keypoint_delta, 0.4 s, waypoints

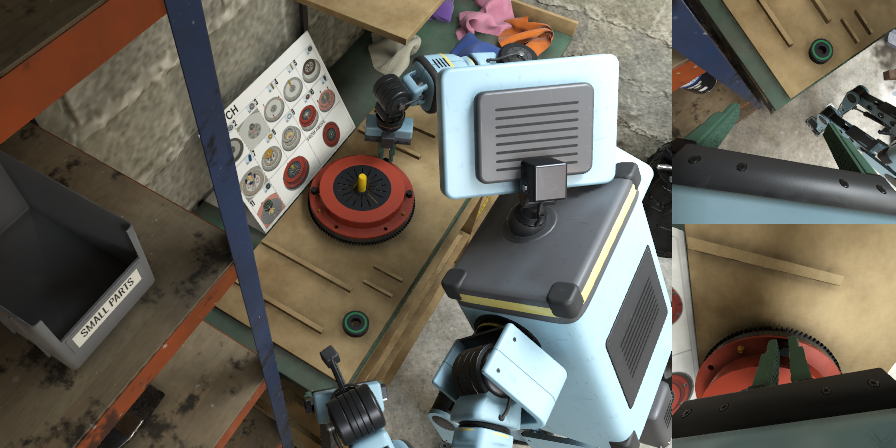R 126 1166 1019, 0 100 0, 99 0 -12, 14. L 11 1083 381, -9 88 47, 98 0 19, 110. Base. Camera 1237, 0 82 57, 100 0 0

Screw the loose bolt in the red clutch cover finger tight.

R503499498519500509483500492 L500500500
